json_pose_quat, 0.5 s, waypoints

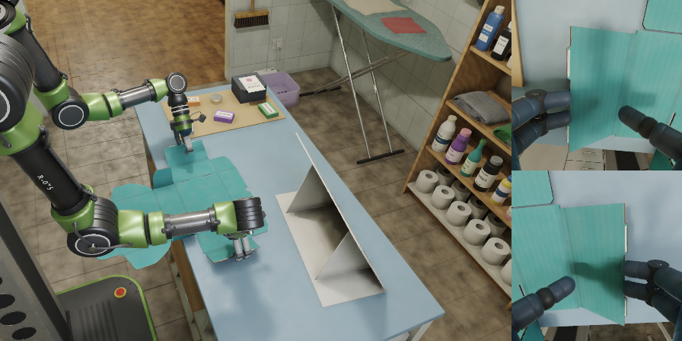R 497 -233 43, 0 0 -100, -1 -100 0, 45, tips 0 -30 129, 12 32 131, -12 32 132. L 498 226 42, 0 -1 -100, 0 -100 1, 45, tips 0 30 130, 12 -32 132, -12 -32 132. Base. Camera 204 -879 1025, 34 64 -69, 91 -42 6
{"right": {"position": [0.497, -0.233, 0.043], "rotation": [0.002, -1.000, 0.003, -0.002], "gripper": 0.045, "thumb": [0.000, -0.030, 0.129], "index": [0.012, 0.032, 0.131], "middle": [-0.012, 0.032, 0.132]}, "left": {"position": [0.498, 0.226, 0.042], "rotation": [0.003, 1.000, -0.001, 0.001], "gripper": 0.045, "thumb": [0.000, 0.030, 0.130], "index": [0.012, -0.032, 0.132], "middle": [-0.012, -0.032, 0.132]}, "base": [0.000, 0.000, 0.000]}

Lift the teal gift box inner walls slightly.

{"right": {"position": [0.496, -0.197, 0.058], "rotation": [-0.138, -0.990, 0.001, 0.000], "gripper": 0.025, "index": [0.012, 0.022, 0.129], "middle": [-0.012, 0.022, 0.129]}, "left": {"position": [0.497, 0.192, 0.057], "rotation": [-0.140, 0.990, -0.002, -0.001], "gripper": 0.026, "thumb": [0.000, 0.030, 0.129], "index": [0.012, -0.023, 0.129], "middle": [-0.012, -0.021, 0.129]}}
